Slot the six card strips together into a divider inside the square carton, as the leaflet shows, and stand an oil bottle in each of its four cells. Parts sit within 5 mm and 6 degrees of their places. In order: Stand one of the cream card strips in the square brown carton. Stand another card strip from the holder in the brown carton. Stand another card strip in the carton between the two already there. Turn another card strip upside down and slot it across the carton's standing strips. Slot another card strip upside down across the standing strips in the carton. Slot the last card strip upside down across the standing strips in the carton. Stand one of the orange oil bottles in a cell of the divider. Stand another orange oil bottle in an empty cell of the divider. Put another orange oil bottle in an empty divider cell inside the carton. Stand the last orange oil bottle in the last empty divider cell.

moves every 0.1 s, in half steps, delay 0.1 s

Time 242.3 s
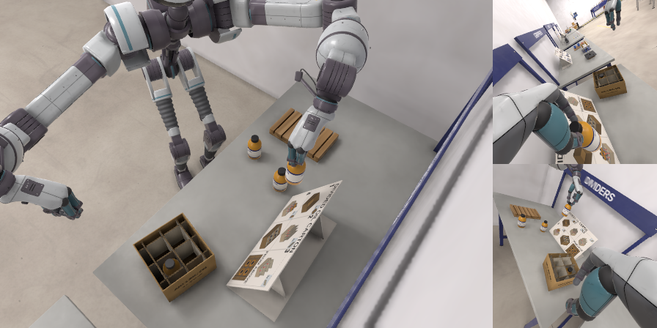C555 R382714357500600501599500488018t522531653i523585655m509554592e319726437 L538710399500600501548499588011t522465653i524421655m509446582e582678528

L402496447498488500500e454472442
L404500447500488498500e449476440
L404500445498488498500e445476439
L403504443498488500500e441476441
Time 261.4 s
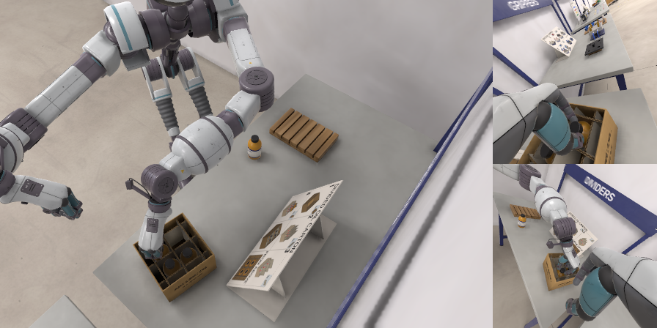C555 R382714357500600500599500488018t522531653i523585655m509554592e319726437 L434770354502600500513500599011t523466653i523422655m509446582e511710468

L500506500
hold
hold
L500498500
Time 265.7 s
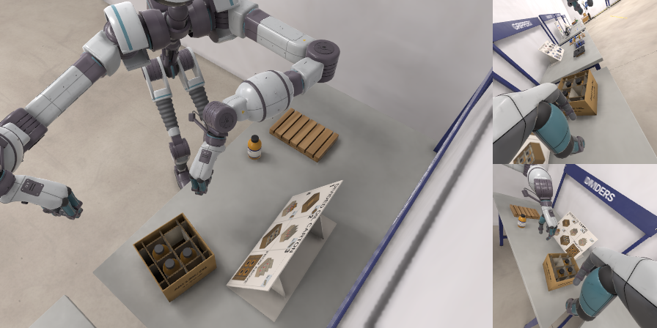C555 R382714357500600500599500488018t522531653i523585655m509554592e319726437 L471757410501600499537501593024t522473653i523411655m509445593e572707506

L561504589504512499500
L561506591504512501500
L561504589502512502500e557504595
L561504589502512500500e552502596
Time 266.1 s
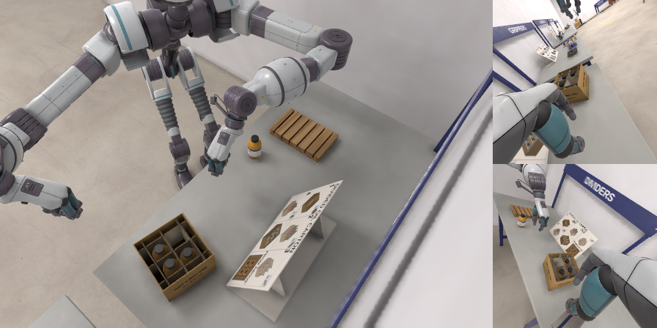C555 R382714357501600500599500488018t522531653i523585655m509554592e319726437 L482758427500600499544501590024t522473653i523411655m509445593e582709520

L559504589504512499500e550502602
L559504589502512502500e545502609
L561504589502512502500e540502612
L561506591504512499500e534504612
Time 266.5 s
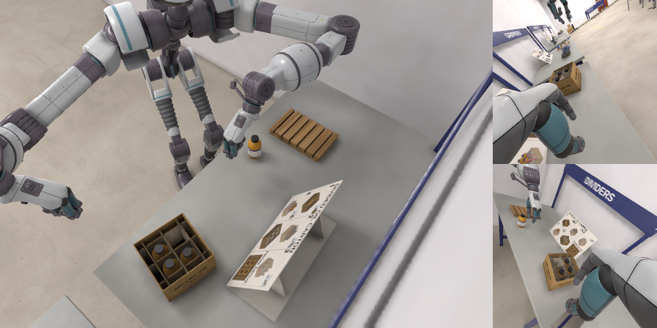C555 R382714357501600500599500488018t522531653i523585655m509554592e319726437 L495759446500600499552501586024t522473653i523411655m509445593e593709542

L561504589502512500500e526506614
L558506585502512502500e520504614
L551510578504510501500e514504605
L536518554502506500500
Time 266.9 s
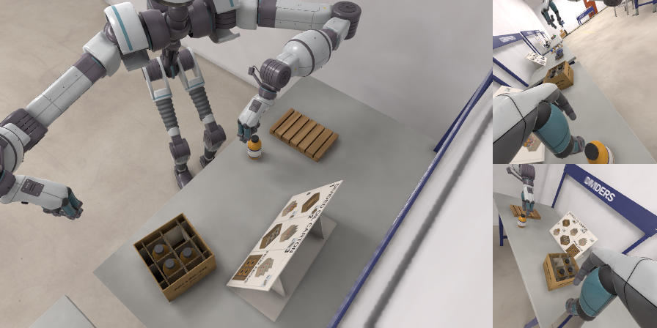C555 R382714357500600500599500488018t522531653i523585655m509554592e319726437 L508760465500600499559501581024t522473653i523411655m509445593e599710567

L520526528502504500500
L507520509
hold
hold
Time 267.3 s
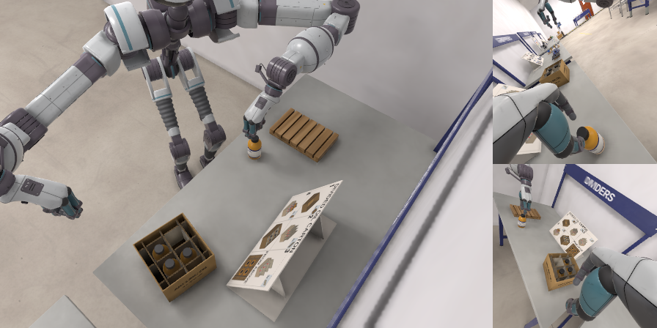C555 R382714357500600500599500488018t522531653i523585655m509554592e319726437 L511764470500600500561500579024t522473653i523411655m509445593e600712578

hold
hold
L500518500
L500534500
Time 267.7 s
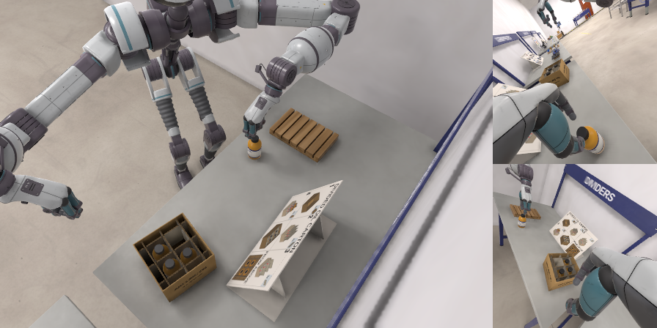C555 R382714357500600500599500488018t522531653i523585655m509554592e319726437 L511764470500600500561500579024t522473653i523411655m509445593e600712578

L500536500
L500528500
L500526500
L500524500
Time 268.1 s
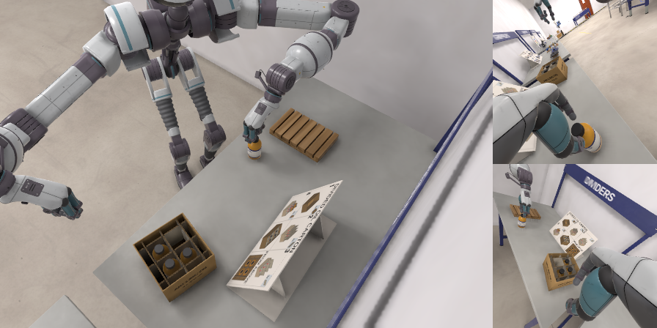C555 R382714357500600500599500488018t522531653i523585655m509554592e319726437 L511771470500600500561500579024t522473653i523411655m509445593e600715578

hold
L500504500
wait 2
Lt500496500i500504500
Lt500494500i500505500
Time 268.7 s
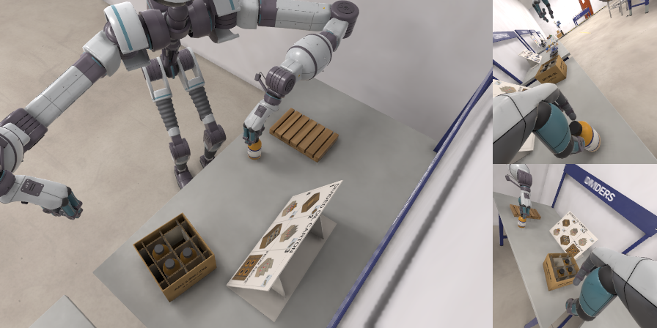C555 R382714357500600500599500488018t522531653i523585655m509554592e319726437 L511774470500600500561500579024t522473653i523411655m509445593e600716578

Li500505500
Lt500495500i501505500
Lt500496500i501505500
Lt500496500i501505500
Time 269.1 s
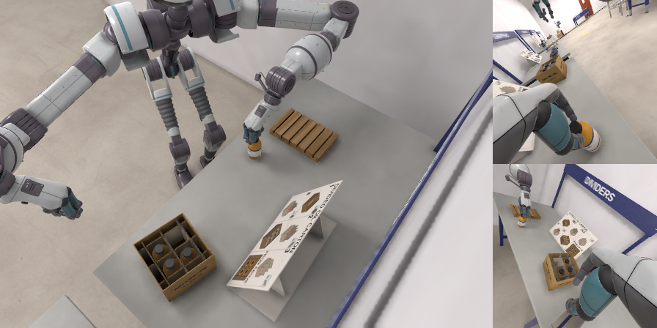C555 R382714357500600500599500488018t522531653i523585655m509554592e319726437 L511774470500600500561500579015t522466653i523417655m509445593e600716578

Lt500501500i500501500
Lt500493498i500508498m500500499
Lt501485496i502515496m500501496
Lt502479494i503521494
Lm500500496
Lt502479494i503520494m500500496
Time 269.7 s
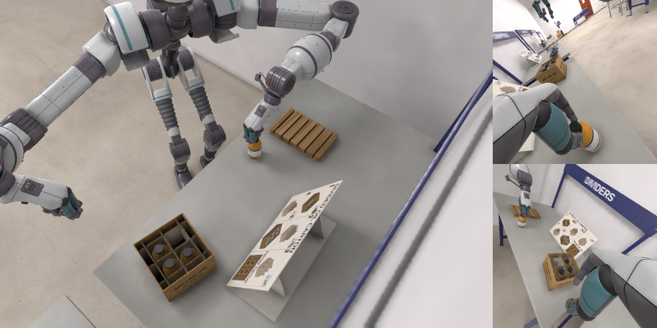C555 R382714357500600500599500488018t522531653i523585655m509554592e319726437 L511774470500600500561500579011t522465653i523421655m509446590e600716578

Lm500500496
Lm500500496
Lm500500496
Lt503479494
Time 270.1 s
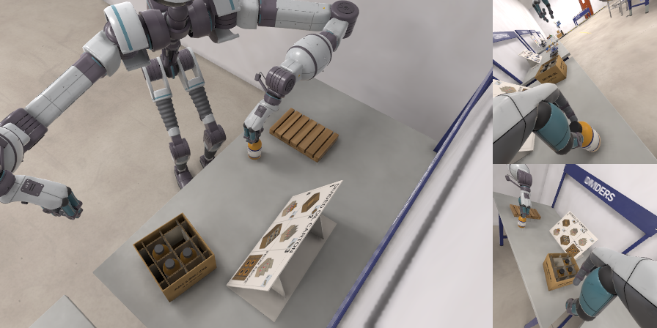C555 R382714357500600500599500488018t522531653i523585655m509554592e319726437 L511774470500600500561500579011t522464653i523421655m509446585e600716578

hold
hold
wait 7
L500478500e500486498
L499454496e501474496
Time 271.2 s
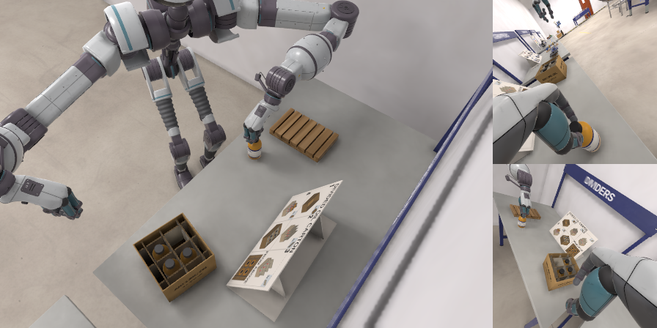C555 R382714357500600500599500488018t522531653i523585655m509554592e319726437 L511774470500600500561500579011t522464653i523421655m509446582e600716578

L487436480500496500500
L474426461500492500500
L466418444500490500500
L463416436500488500500
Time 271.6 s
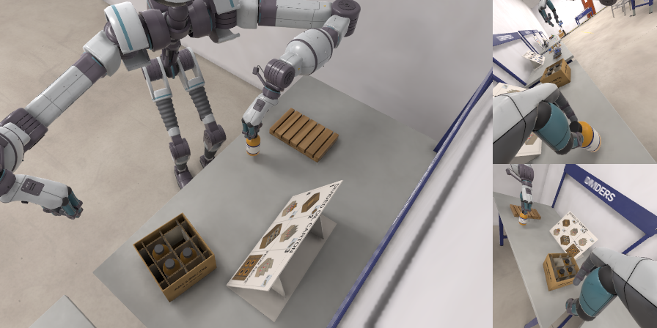C555 R382714357500600500599500488018t522531653i523585655m509554592e319726437 L509761466500600500558500581010t522464653i523421655m509446582e600711572

L458418431500488500500e481454406
L456422427500488500500e477450404
L451428424500488500500e470454401
L449438420500488500500e464464398
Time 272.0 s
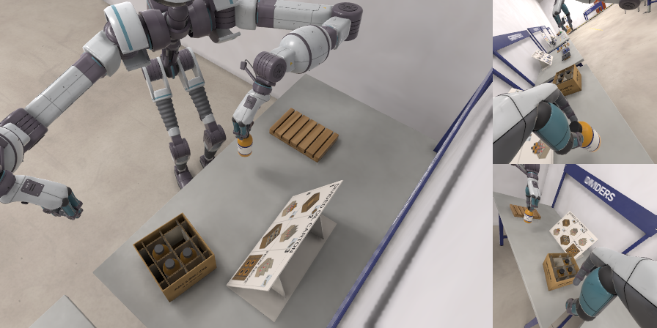C555 R382714357500600500599500488018t522531653i523585655m509554592e319726437 L500744452500600500551500586010t522464653i523421655m509446582e596702552

L446448413498488498500e458462399
L445462409498486498500e452468400
L443468407498486498500e446470400
L441482407498488500500e443480405
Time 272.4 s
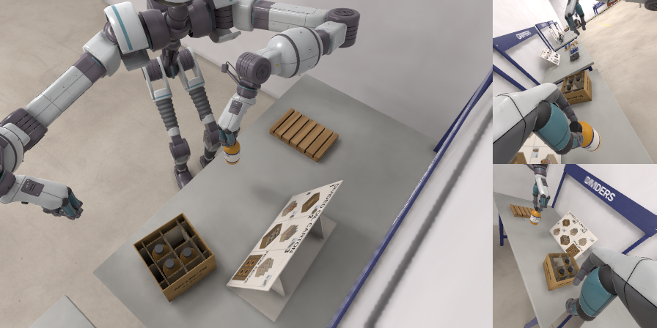C555 R382714357500600500599500488018t522531653i523585655m509554592e319726437 L489733433500600501543499590010t522464653i523421655m509446582e587694530

L440488403498488500500e439480409
L442496403498488500500e433482412
L440498403498488498500
L440502403498488498500
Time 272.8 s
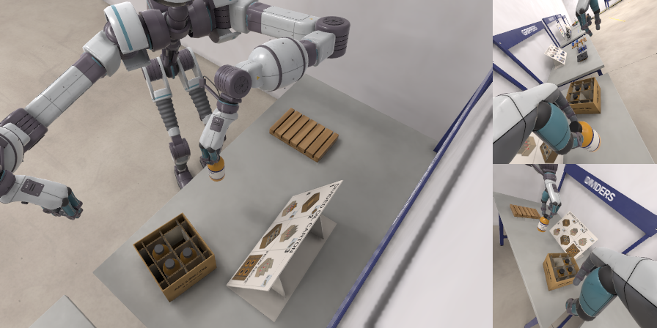C555 R382714357500600500599500488018t522531653i523585655m509554592e319726437 L476730413499600501534499594010t522464653i523421655m509446582e573689510

L440500403496488501500
L442502403496488501500e422492430
L442502403496488499500e414488431
L440500403496490499500e410494434
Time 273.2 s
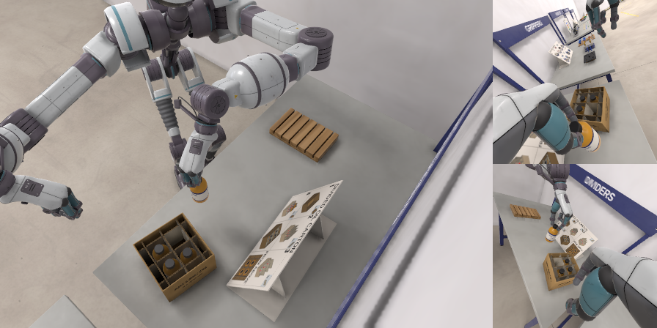C555 R382714357500600500599500488018t522531653i523585655m509554592e320726437 L463730392499600502526499597010t522464653i523421655m509446582e556688493

L440500403498490498500e404500436
L443506407498488500500e406500444
L456530427496488501500
L473548451496490499500
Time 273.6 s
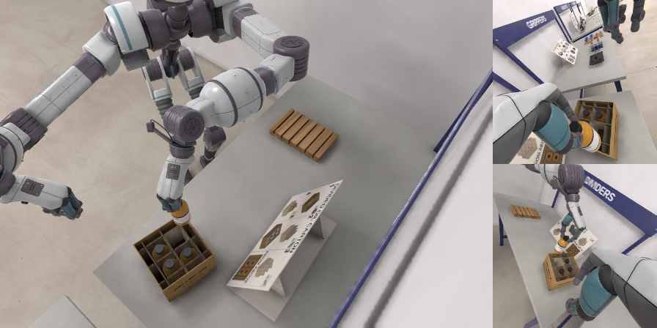C555 R382714357500600500599500488018t522531653i523585655m509554592e319726437 L450730372500600502518498598010t522464653i523421655m509446582e535687479

L491556477496494499500
L499544492
L504526501498498500500
hold
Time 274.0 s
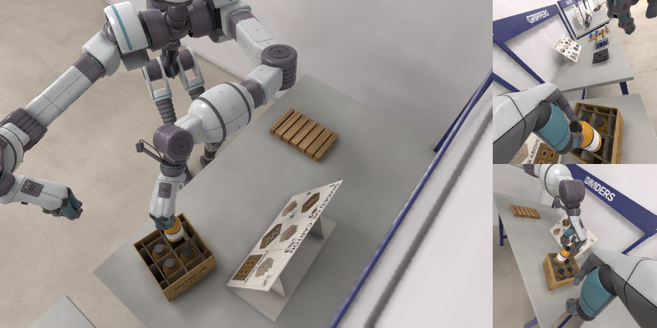C555 R382714357500600500599500488018t522531653i523585655m509554592e319726437 L446740365500600501513499599010t522464653i523421655m509446582e528692475

hold
hold
hold
hold
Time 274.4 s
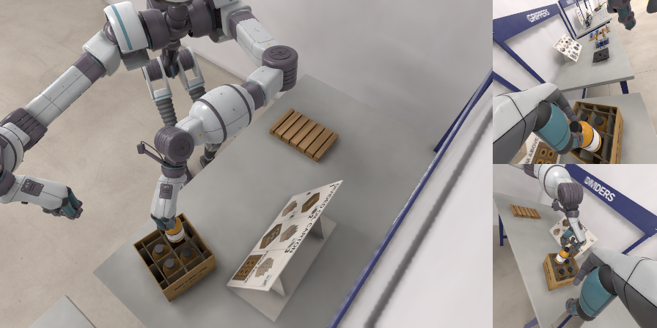C555 R382714357500600500599500488018t522531653i523585655m509554592e319726437 L446741365500600500513500599010t522464653i523421655m509446582e529693475

L500506498498500500500
L498514498
L498518498498500500500
L500518498
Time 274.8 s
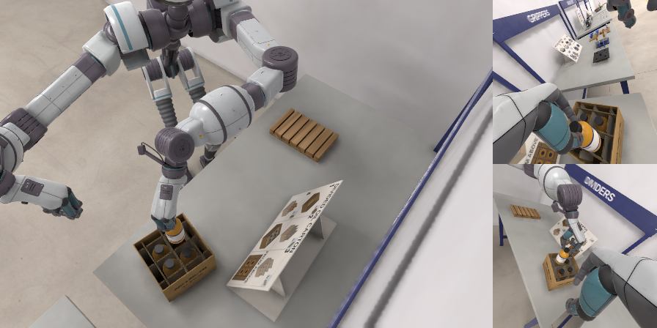C555 R382714357500600500599500488018t522531653i523585655m509554592e319726437 L446743365500600499512501599010t522464653i523421655m509446582e529694475

L500520500e502506500
L500524502e500504498
L500534502
L500542500
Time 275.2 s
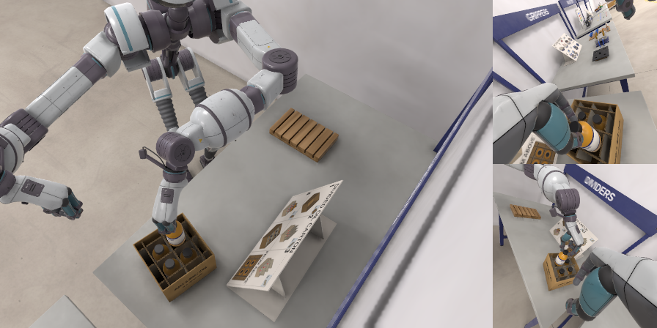C555 R382714357500600501599500488018t522531653i523585655m509554592e320727437 L446748365500600499512501599010t522464653i523421655m509446582e529696475

L500556502
L500556500
L500554498e497524496
L498552500e500522500
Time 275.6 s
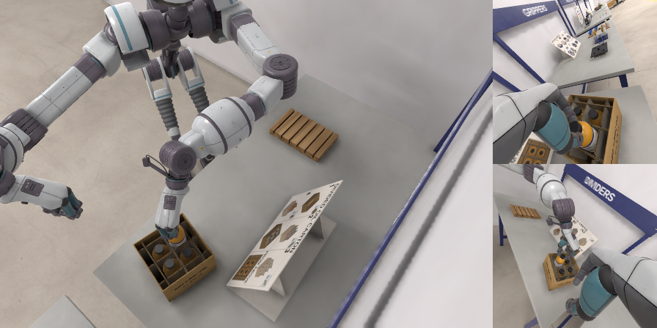C555 R382714357500600500599500488018t522531653i523585655m509554592e319726437 L446758365500600499512501599010t522464653i523421655m509446582e530702475

L498544500e500520500
L500538502
L500526500
L502516500
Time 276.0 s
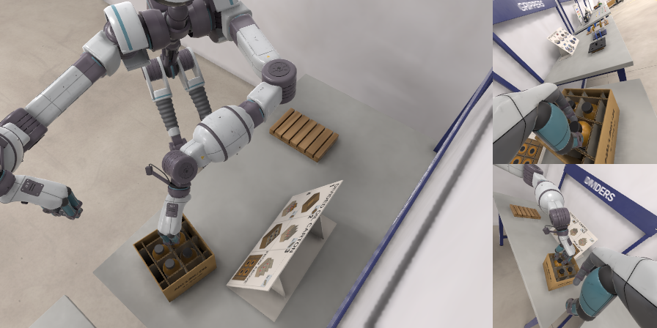C555 R382714357500600500599500488018t522531653i523585655m509554592e319726437 L446769365500600499513501599010t522464653i523421655m509446582e530707474

L500514500
L500512502
hold
L500500500
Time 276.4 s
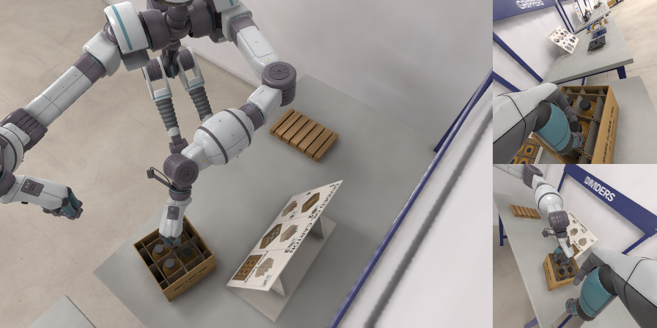C555 R382714357500600500599500488018t522531653i523585655m509554592e319726437 L446772365500600499513501599010t522464653i523421655m509446582e530709474

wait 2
L500502500t502484496i502515496
Lt501495499i501505499
Lt500501500i500499500
hold
Lt500501500
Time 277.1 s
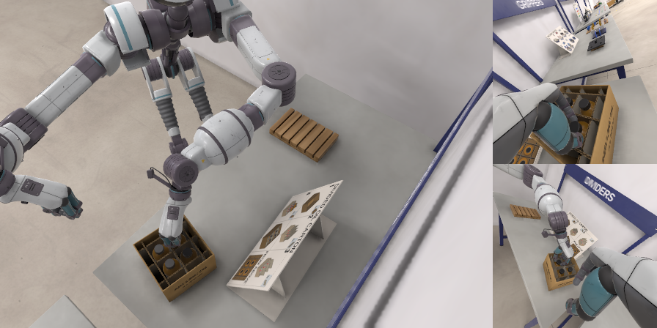C555 R382714357500600500599500488018t522531653i523585655m509554592e319726437 L446772365500600499513501599012t522465653i523419655m509446582e530709474

Lt500501500i500499500
Lt500503500i499497500
L500500500t500503500
Li499496500
Lt500501500
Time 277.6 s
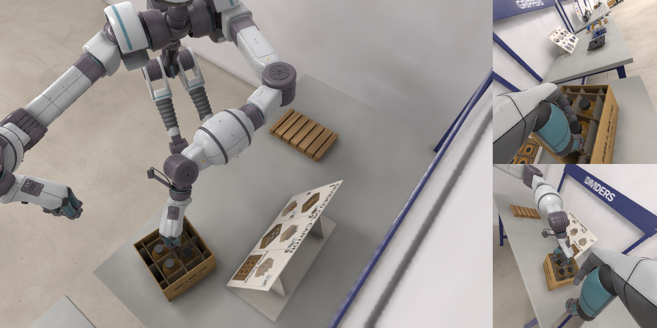C555 R382714357500600500599500488018t522531653i523585655m509554592e319726437 L446772365500600499512501599017t521469653i523417655m509446582e530709474

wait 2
L500498500
L500490498t501501500i500497500
L500480498
L498472500t501499500
L500472502t500499500m500500502
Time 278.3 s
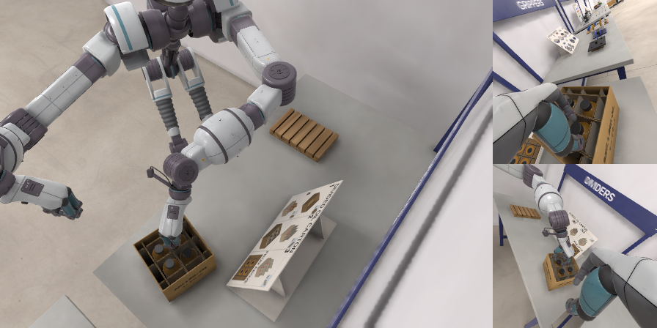C555 R382714357500600500599500488018t522531653i523585655m509554592e319726437 L446770365500600499513501599019t522469653i523414655m509446582e530708474

L500482500i500501500m500500506
Lt499500500m500500508
Lm500500507
Li500501500m500500503
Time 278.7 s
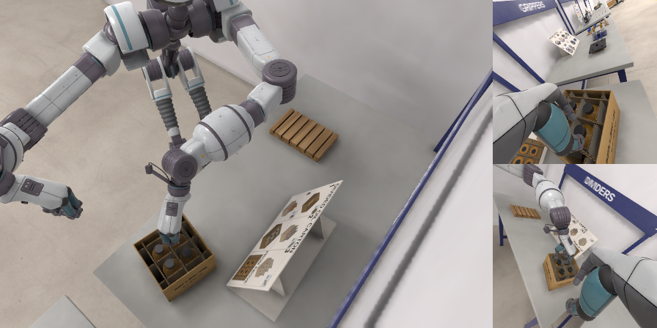C555 R382714357500600500599500488018t522531653i523585655m509554592e319726437 L446766365500600499513501599018t522469653i523414655m509446588e530707474

L500498500m499500503e498490498
L500484502
L500464502
L502440502
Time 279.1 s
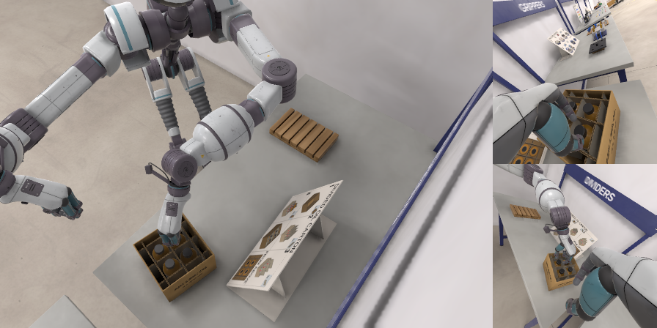C555 R382714357500600500599500488018t522531653i523585655m509554592e319726437 L446765365500600499513501599017t521469653i523415655m508446592e530705474

L505424505e505460505
L515412518e518448514
L527410535e533446522
L544422555e558454537
